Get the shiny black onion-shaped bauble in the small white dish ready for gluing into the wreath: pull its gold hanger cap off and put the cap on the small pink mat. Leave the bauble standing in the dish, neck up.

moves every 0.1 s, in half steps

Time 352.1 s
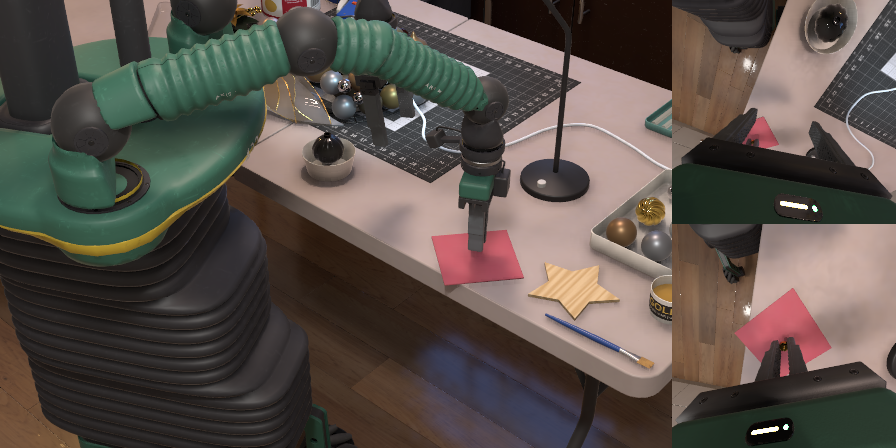C537 R549783607500600499530501596014e484676586 L517749645515599492549500587090e458621660

R498526501
R499514498e506516492
R497504499
R497500499
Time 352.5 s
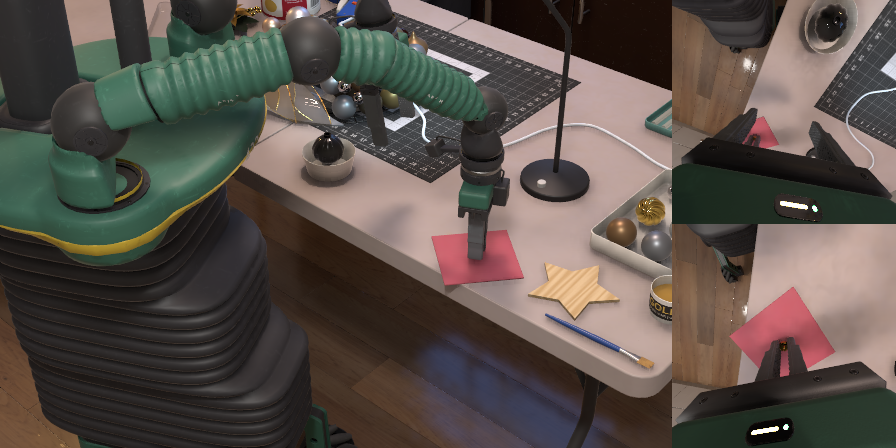C537 R550786607500600499530500596014e485679585 L517749645515599492549500587090e458621660

hold
R497496499
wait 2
R497498499
R497502499
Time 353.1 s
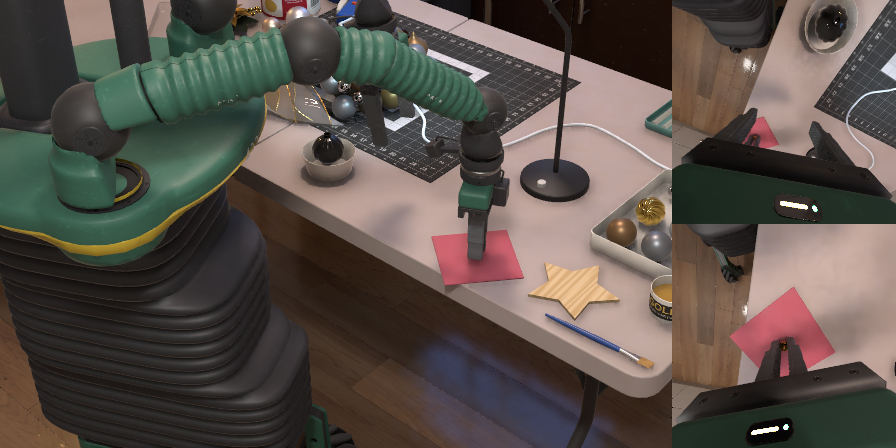C537 R550786607500600499530500596014e485679585 L517749645515599492549500587090e458621660

R497504499
R499504498
R499504498
R497502499
